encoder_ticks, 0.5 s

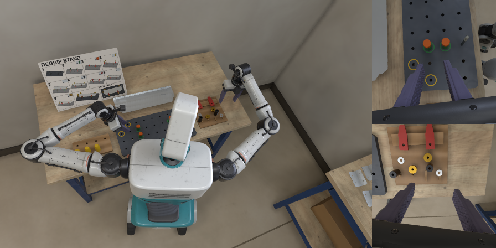R joints 100 49 -81 79 -87 107 -160, 519 -337 188, 0 0 -100, 18 -98 0, 77. L joints 98 85 -90 137 101 -71 -14, 344 229 113, 18 -37 -91, -91 -42 -1, 40. Torso joints 358. Base. Camera -293 88 1328, 48 -14 -87, -1 -99 15
3188,2611,1123,2944,1063,3270,226,77,3163,3016,1020,3602,3203,1243,1885,40,358,0,0,2048

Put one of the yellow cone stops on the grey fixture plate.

3188,2611,1122,2945,1063,3270,226,77,3172,3132,1072,3628,3219,1014,1782,44,358,0,0,2048
